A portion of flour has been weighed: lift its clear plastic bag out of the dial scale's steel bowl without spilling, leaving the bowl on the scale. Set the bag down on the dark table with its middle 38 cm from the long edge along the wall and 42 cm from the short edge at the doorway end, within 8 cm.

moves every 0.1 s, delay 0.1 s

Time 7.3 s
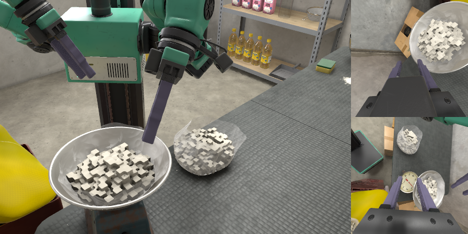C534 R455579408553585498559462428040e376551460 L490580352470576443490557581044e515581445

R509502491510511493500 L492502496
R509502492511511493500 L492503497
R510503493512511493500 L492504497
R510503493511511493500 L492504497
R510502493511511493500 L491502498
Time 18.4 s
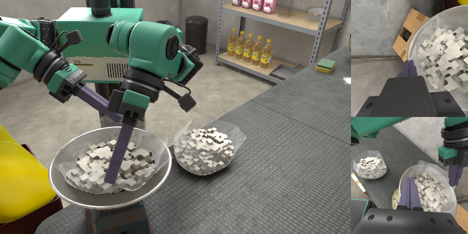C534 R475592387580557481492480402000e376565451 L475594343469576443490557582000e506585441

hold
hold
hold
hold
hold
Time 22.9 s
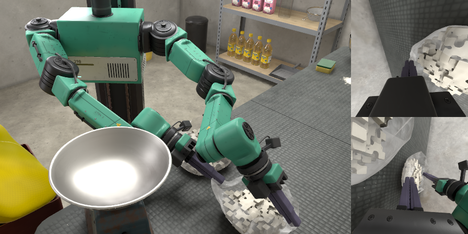C534 R532645394579545458534411469000e422599450 L568644362559575469444565551000e531605455

hold
hold
hold
hold
hold
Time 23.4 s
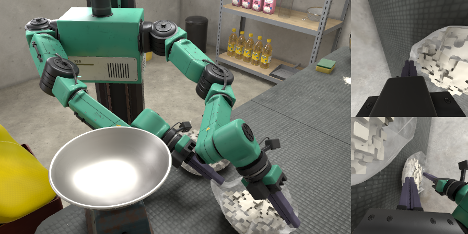C534 R532645394579545457534411469000e422599451 L568645362559575469443565551000e530605455

hold
hold
hold
hold
hold
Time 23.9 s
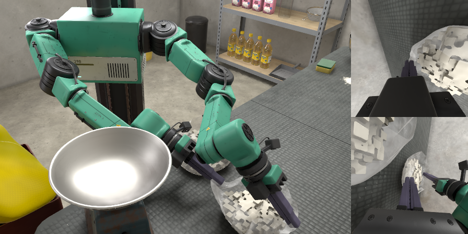C534 R532645394579545457534411469000e422599451 L568645362559575469443565551000e530605455

hold
hold
hold
hold
hold
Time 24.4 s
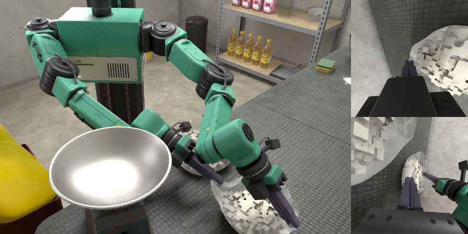C534 R532645394579545457534411469000e422599451 L568645362559575469443565551000e530605455

hold
hold
hold
hold
hold
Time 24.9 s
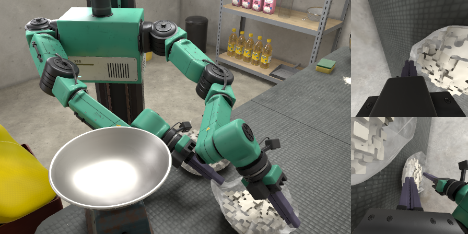C534 R532645394579545457534411469000e422599451 L568645362559575469443565551000e530605455

hold
hold
hold
hold
hold
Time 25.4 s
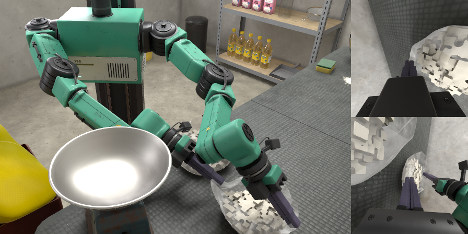C534 R532645394579545457534411469000e422599451 L568645362559575469443565551000e530605455

hold
hold
hold
hold
hold
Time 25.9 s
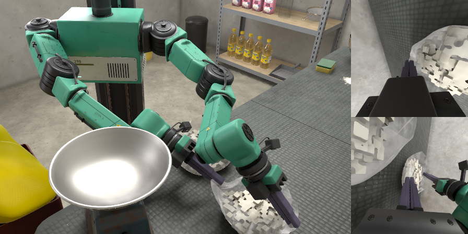C534 R532645394579545457534411469000e422599451 L568645362559575469443565551000e530605455

hold
hold
hold
Re501498500
hold
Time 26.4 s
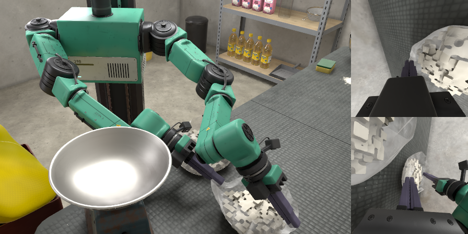C534 R532645394579545457534411469000e422599451 L568645362559575469443565551000e530605455

R499498502 L499499502
R501498502500500499500e501501501 L497500503
R501500501e500503501 L496502505
R499503499e501507502 L496502506
R499503499499501500524e501507503 L496502505500500500530
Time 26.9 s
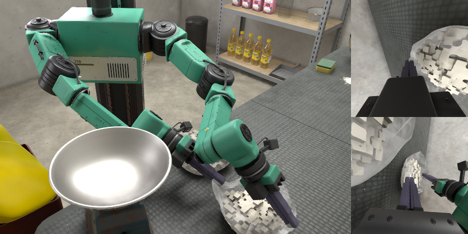C534 R533645394579545458534411469000e422599451 L567645363559575469444565551000e531606456

R499501500e501506502
Re501502502 L498499502
L498499502
R498498502 L498498502
R495495504 L499494502
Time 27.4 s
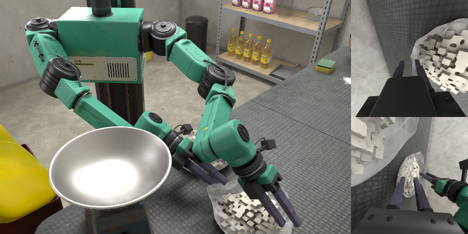C534 R533646393579544457533411469024e422600451 L566646364559575469443565551030e532607456

R492490506 L499489502
R489485509 L498484503
R487483512e484479491 L496479503
R486482512e483480493 L495475504e503490500
R486481511e485479495 L495473505e502491500
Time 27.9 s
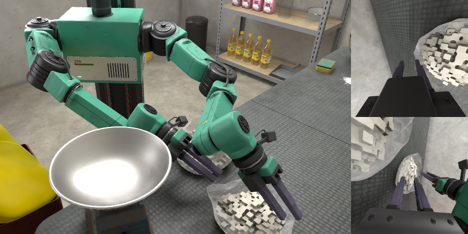C534 R529641397579544457533411469024e416592447 L566640364559575469443565551030e533605457

R488478510e487476497 L495471505e501490499
R489476509e489476499 L495470504e499489496
R490477508e490479500 L496471504
R492481508e493480502 L496476504
R494486505e496486502 L497482503500500500500
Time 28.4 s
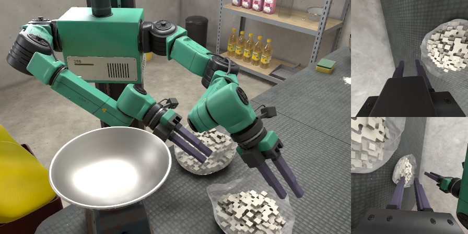C534 R523629402579544457533411469024e408579446 L564625366558575469443565551030e534599456

R496490503e497492501 L498488503
Re499498500 L498493502
hold
hold
hold
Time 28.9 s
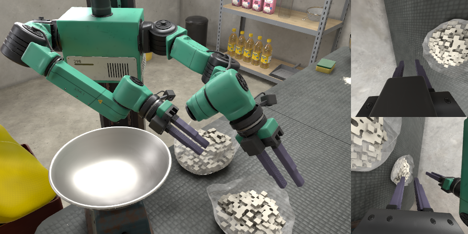C534 R521625403579544457533411469024e406575446 L563619367558575469443565551030e534597456

L499499501
hold
R499498501
hold
hold
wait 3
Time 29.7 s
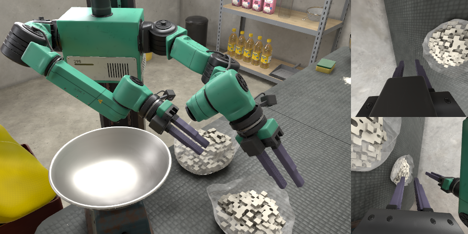C534 R521625403579544457533411469024e406574446 L563619367558575469443565551030e534597456

hold
hold
hold
hold
hold
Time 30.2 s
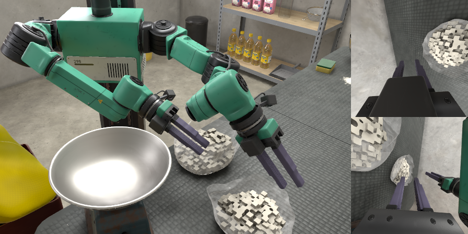C534 R521625403579544457533411469024e406574446 L563619367558575469443565551030e534597456

done
